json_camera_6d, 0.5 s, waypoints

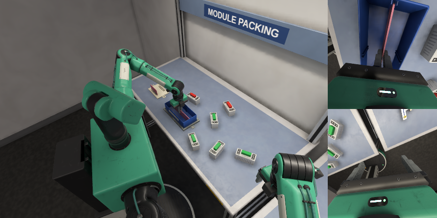R 361 295 626, 14 69 71, 30 66 -69, 110. L 111 13 1281, 14 68 72, 84 -46 27, 6. Base. Camera 1844, -15 -68 -71
{"right": {"position": [0.361, 0.295, 0.626], "rotation": [0.943, -0.313, 0.110, 0.299, 0.657, -0.692], "gripper": 0.110}, "left": {"position": [0.111, 0.013, 1.281], "rotation": [-0.519, -0.564, 0.642, 0.842, -0.464, 0.275], "gripper": 0.006}, "base": [0.000, 0.000, 0.000]}

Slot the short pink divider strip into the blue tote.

{"right": {"position": [0.361, 0.295, 0.626], "rotation": [0.943, -0.314, 0.109, 0.299, 0.657, -0.692], "gripper": 0.110}, "left": {"position": [0.110, 0.010, 1.278], "rotation": [-0.520, -0.562, 0.643, 0.842, -0.464, 0.275], "gripper": 0.020}, "base": [0.000, 0.000, 0.000]}
